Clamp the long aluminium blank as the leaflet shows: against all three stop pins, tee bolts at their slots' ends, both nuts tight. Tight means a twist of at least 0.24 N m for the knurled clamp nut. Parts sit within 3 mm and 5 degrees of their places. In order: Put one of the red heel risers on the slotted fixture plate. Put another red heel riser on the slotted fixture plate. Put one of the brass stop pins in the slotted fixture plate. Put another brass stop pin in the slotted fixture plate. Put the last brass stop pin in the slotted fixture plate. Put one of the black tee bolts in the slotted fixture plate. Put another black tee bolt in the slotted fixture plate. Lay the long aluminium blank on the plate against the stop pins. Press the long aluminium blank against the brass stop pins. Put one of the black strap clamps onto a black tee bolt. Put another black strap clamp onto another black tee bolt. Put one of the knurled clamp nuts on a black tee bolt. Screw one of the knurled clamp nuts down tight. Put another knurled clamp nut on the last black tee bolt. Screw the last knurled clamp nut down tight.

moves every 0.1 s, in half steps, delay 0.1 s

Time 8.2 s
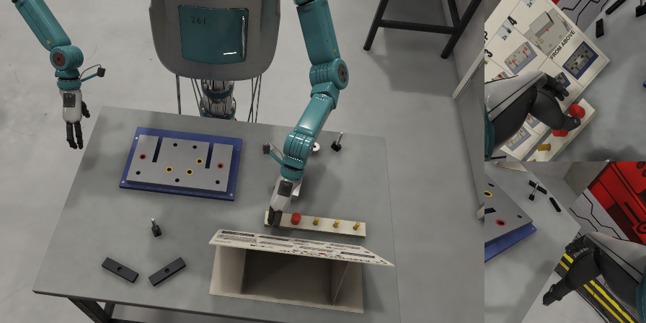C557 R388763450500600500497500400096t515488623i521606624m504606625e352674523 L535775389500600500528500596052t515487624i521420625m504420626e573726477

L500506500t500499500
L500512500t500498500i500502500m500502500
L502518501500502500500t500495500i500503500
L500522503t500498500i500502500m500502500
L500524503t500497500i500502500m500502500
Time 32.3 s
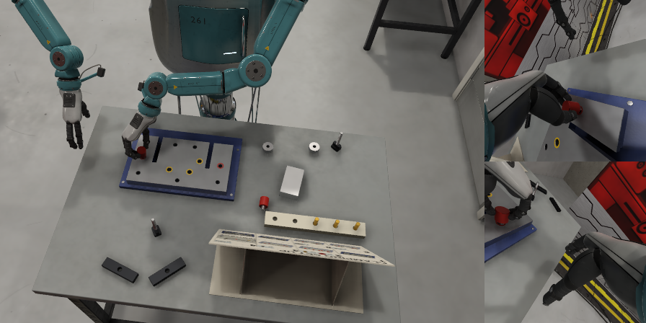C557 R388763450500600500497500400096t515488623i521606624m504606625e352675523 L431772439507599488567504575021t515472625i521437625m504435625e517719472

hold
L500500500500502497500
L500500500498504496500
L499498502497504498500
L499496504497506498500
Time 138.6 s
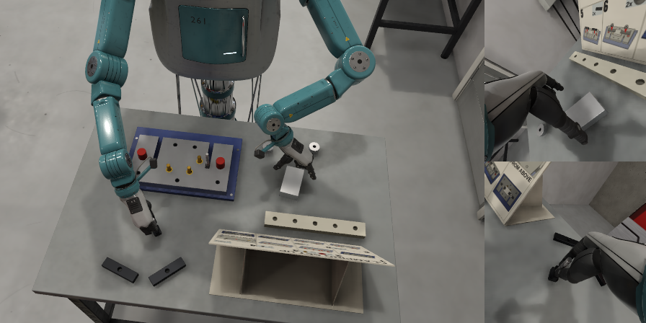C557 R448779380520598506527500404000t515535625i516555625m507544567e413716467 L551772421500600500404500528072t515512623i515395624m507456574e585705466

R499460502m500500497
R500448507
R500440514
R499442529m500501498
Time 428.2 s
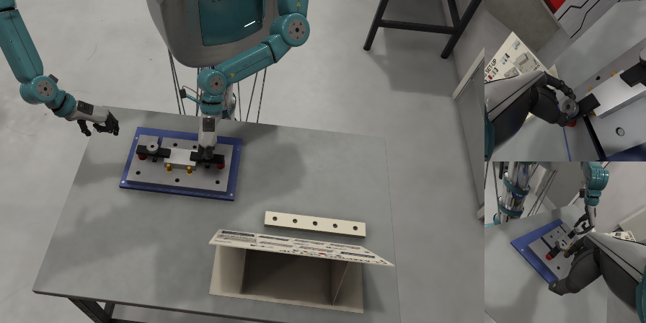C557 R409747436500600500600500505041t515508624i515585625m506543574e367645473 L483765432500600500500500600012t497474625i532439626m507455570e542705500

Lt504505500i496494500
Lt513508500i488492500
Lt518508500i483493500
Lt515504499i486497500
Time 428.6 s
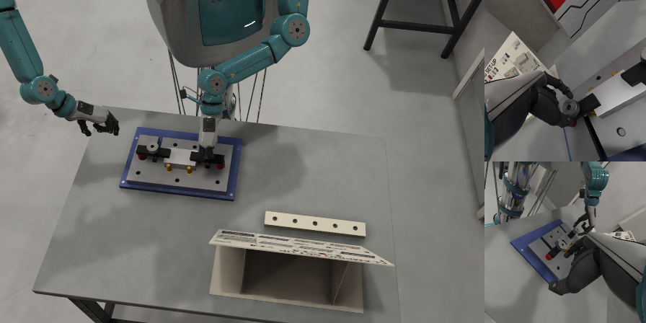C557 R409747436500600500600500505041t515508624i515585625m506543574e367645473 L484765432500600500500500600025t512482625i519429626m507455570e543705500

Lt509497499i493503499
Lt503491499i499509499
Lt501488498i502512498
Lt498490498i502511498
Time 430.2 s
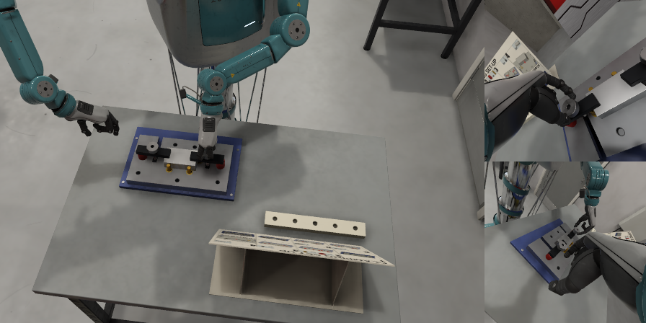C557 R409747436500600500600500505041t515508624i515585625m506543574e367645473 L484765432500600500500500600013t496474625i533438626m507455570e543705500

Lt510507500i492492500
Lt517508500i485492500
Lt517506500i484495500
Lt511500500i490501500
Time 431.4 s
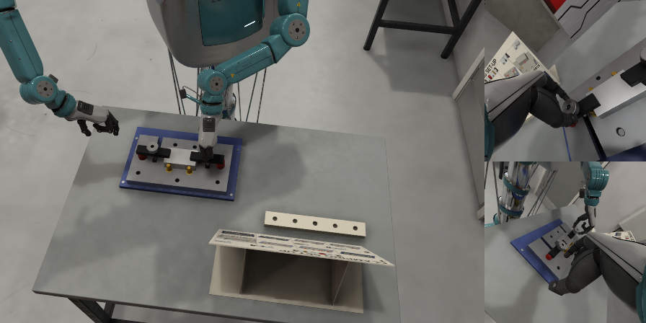C557 R409747436500600500600500505041t515508624i515585625m506543574e367645473 L483765432500600500500500600019t511479625i519434626m507455570e543705500

Lt495486498i505512497
Lt496486498i504513497
Lt498486499i502513497
Lt496496500i504503500
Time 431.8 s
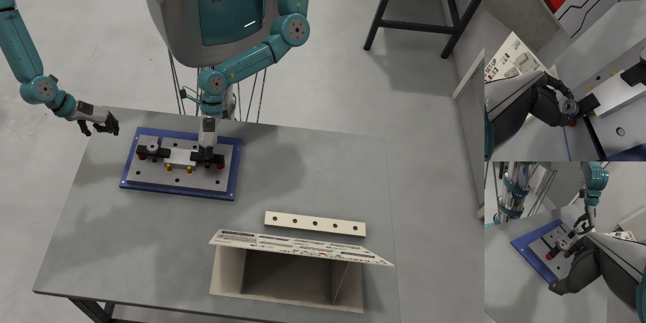C557 R409747436500600500600500505041t515508624i515585625m506543574e367645473 L484765432500600500500500600011t500474624i530440626m507455570e543705500

Lt496499500i504500500
Lt496501500i504497500
Lt499503500i501496500
Lt506506500i494493500
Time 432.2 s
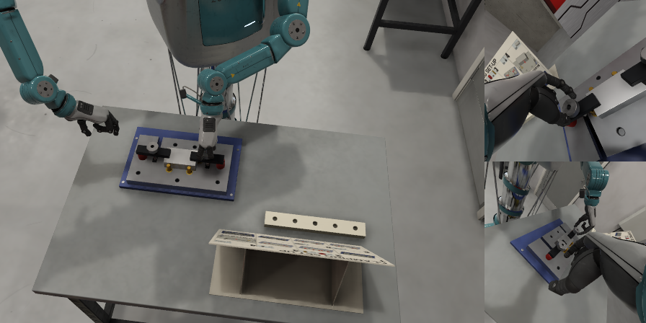C557 R409747436500600500600500505041t515508624i515585625m506543574e367645473 L484765432500600500500500600015t497476625i533436626m507455570e543705500

Lt514508500i487492500
Lt518507500i483494500
Lt514503500i488498500
Lt507496499i494504499
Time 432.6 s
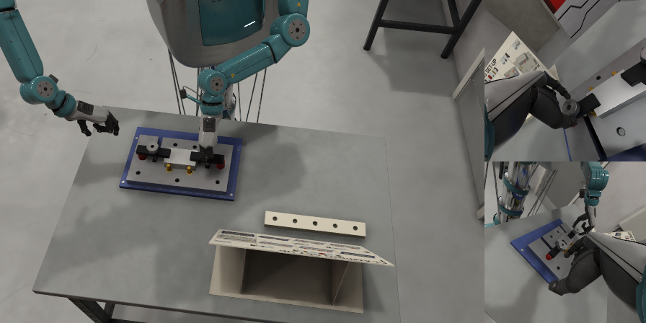C557 R409747436500600500600500505041t515508624i515585625m506543574e367645473 L484765432500600500500500600025t515483625i517429626m507455570e543705500

Lt502490499i499510499
Lt501488498i501512498
Lt498490498i501511498
Lt497490499i502510498
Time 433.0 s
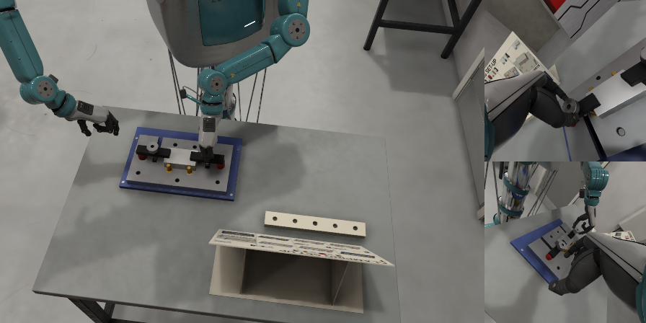C557 R409747436500600500600500505041t515508624i515585625m506543574e367645473 L484765432500600500500500600020t516479624i515433626m507456570e543705500

Lt496490499i504510498
Lt495489499i506511498
Lt494487498i506511497
Lt493486498i505512497
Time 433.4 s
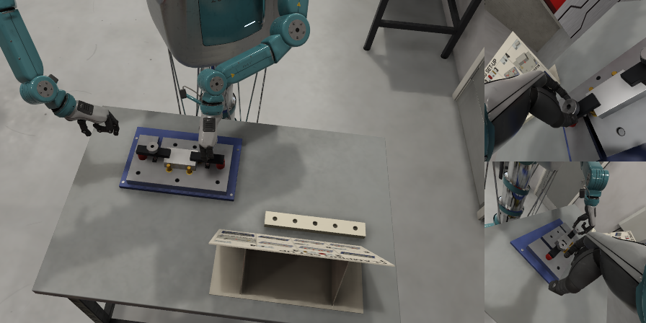C557 R409747436500600500600500505041t515508624i515585625m506543574e367645473 L484765432500600500500500600019t510479625i522434626m507455570e543705500

Lt495485498i504513497
Lt497485499i503513497
Lt499486499i500512497
Lt496497500i503501500
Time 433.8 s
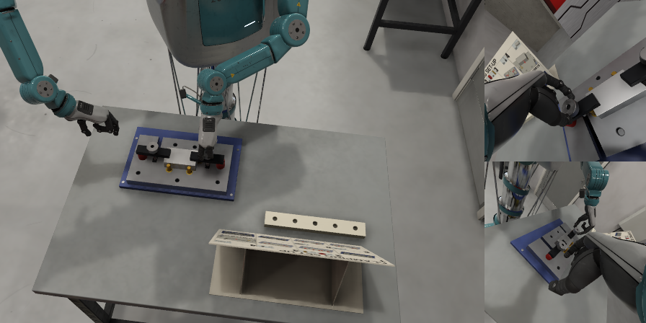C557 R409747436500600500600500505041t515508624i515585625m506543574e367645473 L483765432500600500500500600011t500474625i531440626m507455570e543705500

Lt496501500i504498500
Lt497502500i503497500
Lt502505500i497494500
Lt511507500i490492500
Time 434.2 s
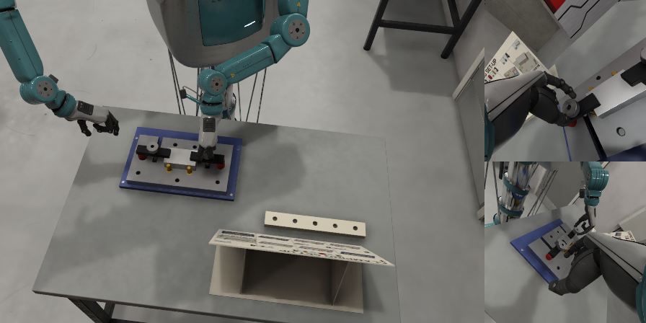C557 R409747436500600500600500505041t515508624i515585625m506543574e367645473 L484765432500600500500500600015t497476625i533436626m507455570e543705500

Lt517508500i483493500
Lt516505500i485496500
Lt510499500i492502500
Lt504492499i498508499
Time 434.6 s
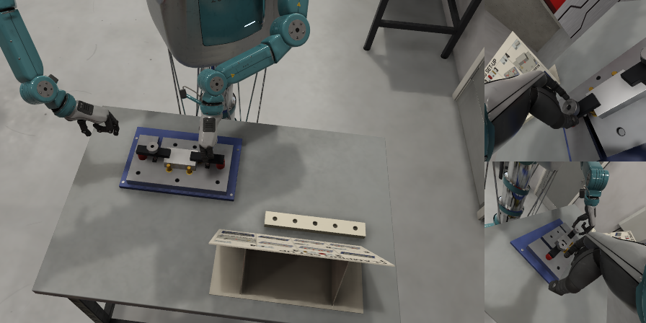C557 R409747436500600500600500505041t515508624i515585625m506543574e367645473 L484765432500600500500500600025t516482625i515430626m507456570e543705500

Lt501488498i501512498
Lt498489498i501511498
hold
Lt497490499i503510498
Lt495489498i505510497
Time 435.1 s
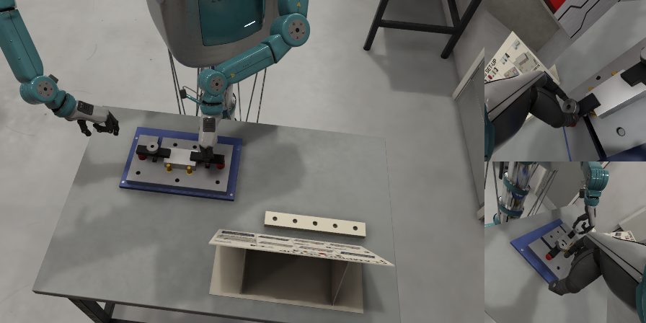C557 R409747436500600500600500505041t515508624i515585625m506543574e367645473 L484765432500600500500500600019t515479625i515434626m507456570e543705500

Lt494488498i506511497
Lt494487498i506512497
Lt495486499i505512498
Lt496485499i503513498
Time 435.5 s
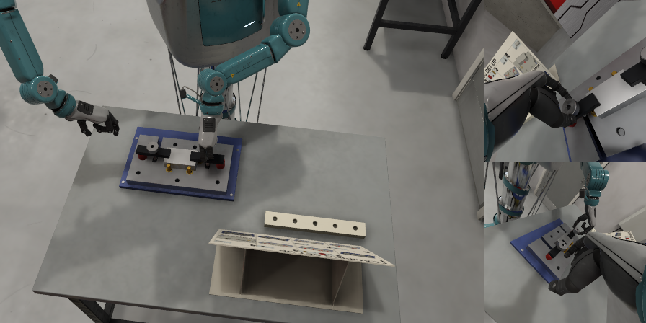C557 R409747436500600500600500505041t515508624i515585625m506543574e367645473 L484765432500600500500500600017t507477624i524436626m507455570e543705500

Lt498485499i501512497
Lt496496500i504503500
Lt496500500i504500500
Lt496501500i504498500
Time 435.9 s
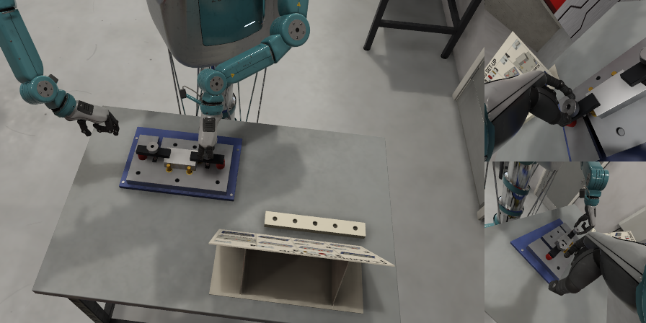C557 R409747436500600500600500505041t515508624i515585625m506543574e367645473 L484765432500600500500500600011t499474625i532439626m507455570e543705500

Lt500504500i500495500
Lt508507500i493492500
Lt515508500i485492500
Lt517506500i483495500
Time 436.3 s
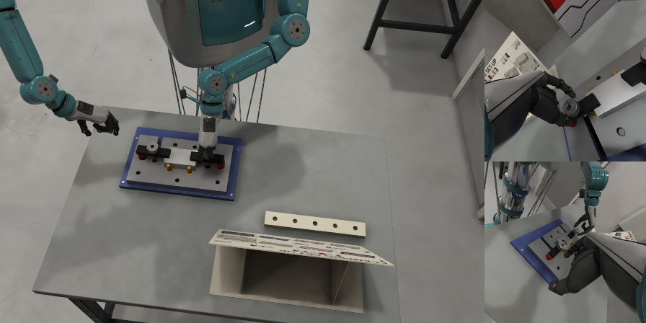C557 R409747436500600500600500505041t515508624i515585625m506543574e367645473 L484765432500600500500500600022t505480625i526431626m507455570e543705500

Lt512501499i488500499
Lt506495499i495506499
Lt502490498i500511498
Lt501488498i502511498
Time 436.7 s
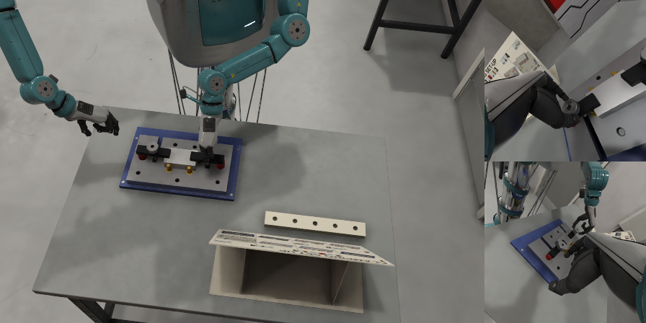C557 R409747436500600500600500505041t515508624i515585625m506543574e367645473 L484765432500600500500500600021t516480624i515433626m507456570e543705500

Lt498490499i502510498
Lt497490499i503510498
Lt495490499i504510498
Lt494489498i505511497
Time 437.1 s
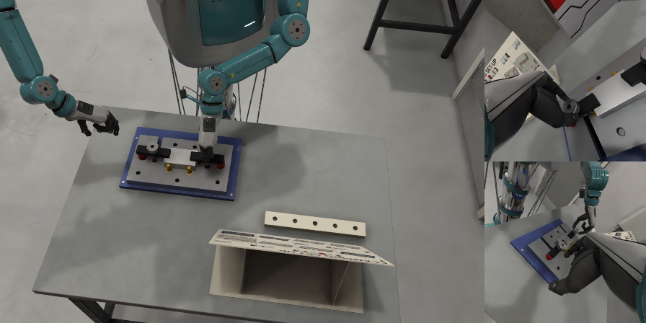C557 R409747436500600500600500505041t515508624i515585625m506543574e367645473 L484765432500600500500500600019t515479625i516434626m507456570e543705500

Lt494487498i505511497
Lt495486498i505512497
Lt496486499i504512498
Lt498486499i503513498
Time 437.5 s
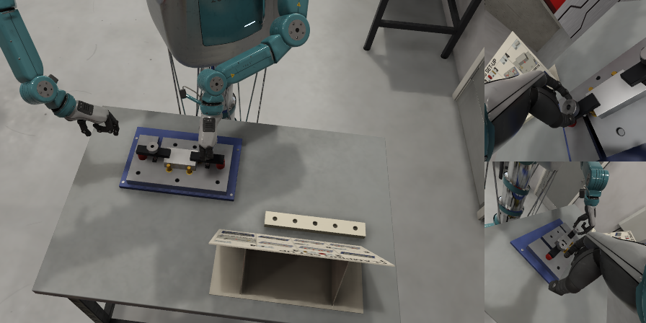C557 R409747436500600500600500505041t515508624i515585625m506543574e367645473 L484765432500600500500500600015t505476624i525436626m507455570e543705500

Lt499486499
Lt496498500i504501500
Lt496502500i504497500
Lt498503500i502496500
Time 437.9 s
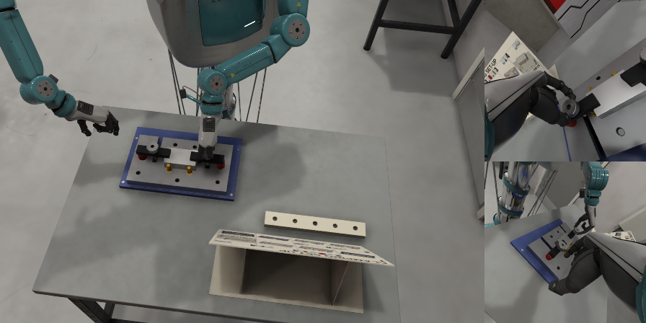C557 R409747436500600500600500505041t515508624i515585625m506543574e367645473 L484765432500600500500500600010t498473625i532440626m507455570e543705500

L500502500t504506500i496493500
Lt512508500i488492500
Lt517508500i483493500
Lt515504500i486497500
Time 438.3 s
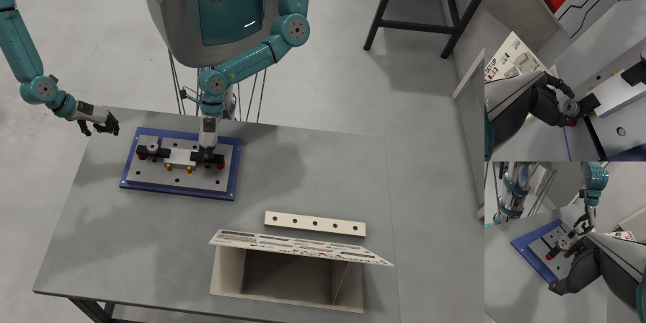C557 R409747436500600500600500505041t515508624i515585625m506543574e367645473 L484765432500600500500500600022t505480625i525431626m507455570e543705500

Lt509498499i493503499
Lt504491499i499509499
Lt501488499i501512498
Lt498489499i501511498
